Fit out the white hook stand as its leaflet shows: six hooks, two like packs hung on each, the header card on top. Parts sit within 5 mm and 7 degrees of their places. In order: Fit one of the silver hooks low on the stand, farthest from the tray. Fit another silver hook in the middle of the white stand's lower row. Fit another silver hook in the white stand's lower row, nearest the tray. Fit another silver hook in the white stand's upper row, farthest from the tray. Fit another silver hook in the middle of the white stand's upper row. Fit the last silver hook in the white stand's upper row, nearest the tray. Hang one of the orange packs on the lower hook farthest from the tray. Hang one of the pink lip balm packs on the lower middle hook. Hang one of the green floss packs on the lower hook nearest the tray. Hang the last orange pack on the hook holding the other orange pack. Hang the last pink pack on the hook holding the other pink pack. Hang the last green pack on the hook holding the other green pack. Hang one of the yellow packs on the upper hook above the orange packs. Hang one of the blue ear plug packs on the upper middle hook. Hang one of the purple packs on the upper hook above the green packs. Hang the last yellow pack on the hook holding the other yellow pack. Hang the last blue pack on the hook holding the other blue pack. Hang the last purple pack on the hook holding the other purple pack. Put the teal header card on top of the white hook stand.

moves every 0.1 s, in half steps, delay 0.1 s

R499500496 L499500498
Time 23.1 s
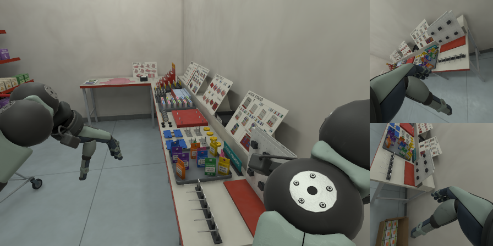C522 R552566313500600500554500584081t513490603i518589604m503589605r489590602e509573251 L455571358501600500446501416081t513510603i518411604m503411605r489410602e414565291

R499498496 L499496498
R499490496e503494503 L499490498e503492501
R499482498e501482502 L499482496e499482503
R497472499e501472502 L497474497e499472503
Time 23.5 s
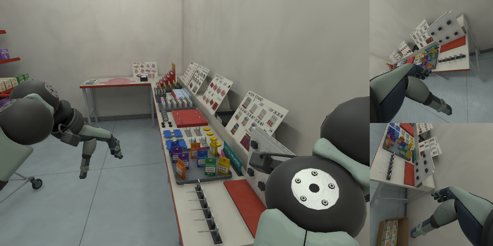C522 R552564313500600500554500584081t513490603i518589604m503589605r489590602e509571251 L455569359501600500446500416081t513510603i518411604m503411605r489410602e414563291

R497466497e501468502 L497464497e501466504
R497458497e504464505 L497458499e505462503
R499452498e509468509 L499452498e509460503
R499448498e518472515 L499448498e511460503
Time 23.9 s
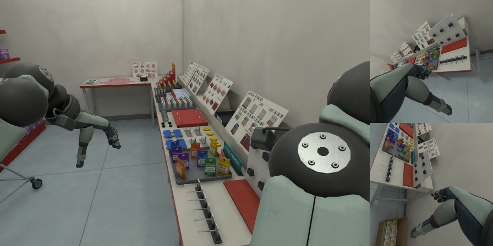C522 R552555313500600500554500584081t513490603i518589604m503589605r489590602e510563251 L454560358501600500446501416081t513510603i518411604m503411605r489410602e415555291

R499452498e515470512 L499450498e509462503
R499456498e506464506 L499454498e506460504
R497458497e501460502 L499458496e501460504
R497456497e501460502 L497458497e501458504
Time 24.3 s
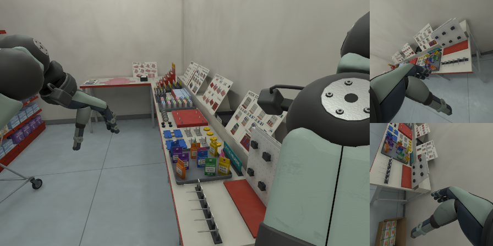C522 R552545313500600500554500584081t513490603i518589604m503589605r489590602e511556253 L455550358501600500446501416081t513510603i518411604m503411605r489410602e416546291

R497458497e503462503 L497458497e501460504
R499460498e501462502 L499458498e501460504
R499458498e503462503 L499458498e503460503
R499458496e501458502 L499458498e501458504
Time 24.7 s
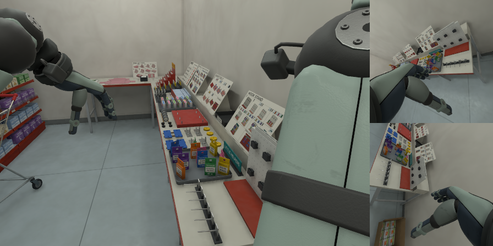C522 R552536313500600500554500584081t513490603i518589604m503589605r489590602e512547253 L455541358501600500446501416081t513510603i518411604m503411605r489410602e416537291

R499458496e501460504 L497456499e503460503
R497458497e501460502 L497458497e501460504
R497460497e498458501 L497460497e501458504
R497458497e501460502 L499458498e501458504
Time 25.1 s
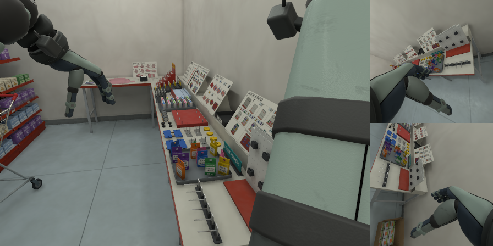C522 R552527313500600500554500584081t513490603i518589604m503589605r489590602e511537253 L455532358501600500446501416081t513510603i518411604m503411605r489410602e416528291

R497456497e506464506 L499454498e505460503
R499458498e505462503 L499456496e503460503
R499458498e503460501 L499458498e503460503
R499458496e497456499 L497460499e499458504
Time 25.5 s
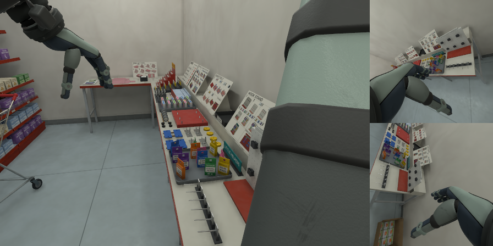C522 R552518314500600500554500584081t513490603i518589604m503589605r489590602e512529253 L455523359501600500446501416081t513510603i518411604m503411605r489410602e416519291

R498456494e501460502 L497456497e501458504
R497456497e501460504 L497456497e503458503
R497458497e503460503 L499456496e503458503
R497458499e503462503 L499458498e503460503
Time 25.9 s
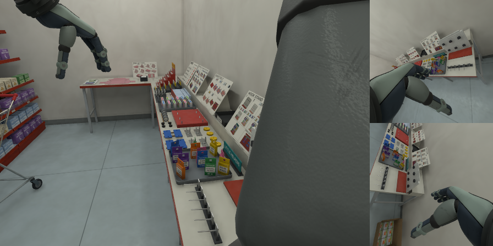C522 R552509313500600500554500584081t513490603i518589604m503589605r489590602e511519253 L455514358501600500446501416081t513510603i518411604m503411605r489410602e416510291

R499460496e501460502 L499458498e501460504
R499460496e500458500 L499458496e501460504
R497458497e500458500 L497458497e501460504
R497460497e497456499 L497458497e499458504
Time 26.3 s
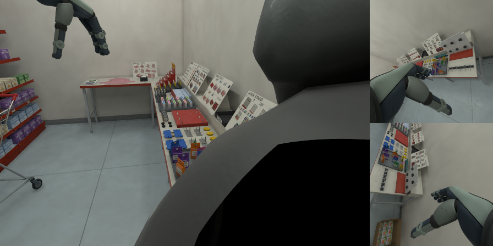C522 R552500313500600500554500584081t513490603i518589604m503589605r489590602e511510252 L455505358501600500446501416081t513510603i518411604m503411605r489410602e416501291

R499466496e489450493 L497464497e495456504
R497472497e489454491 L499474496e491462503
R496480495e494472496 L497480499e495476504
R497490497e501490502 Le503492503
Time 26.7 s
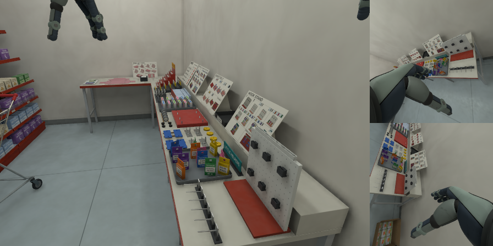C522 R552494313500600500554500584081t513490603i518589604m503589605r489590602e509501250 L455499358501600500446501416081t513510603i518411604m503411605r489410602e414493291

Re503500503 L499496498
hold
hold
hold
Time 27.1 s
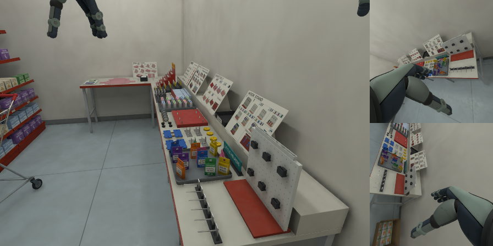C522 R552494314500600500554500584081t513490603i518589604m503589605r489590602e509500250 L455499359501600500446500416081t513510603i518411604m503411605r489410602e414493292

hold
L496498495 B500501499
B501505496
B503510492
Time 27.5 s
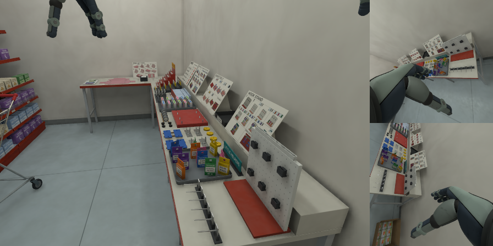C522 R552494313500600500554500584081t513490603i518589604m503589605r489590602e509500251 L455498358501600500446501416081t513510603i518411604m503411605r489410602e414493292

B504514487
B505519483
B506524479
B508528475
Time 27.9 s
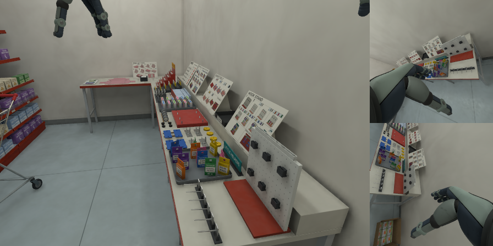C522 R551494314499600500558500581081t513490603i518589604m503589605r489590602e504500253 L456499364500600500442501419081t513510603i518411604m503411605r489410602e411493299

B509532472
B510537468
B512541464
B513544461
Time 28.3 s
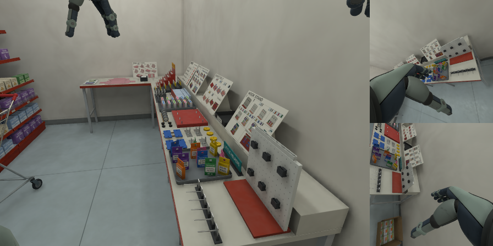C522 R548494314500600500566500575081t513490603i518589604m503589605r489590602e496500259 L458498373501600500434501424081t513510603i518411604m503411605r489410602e408493314

B514547458
B515551455
B517554452
B517557449
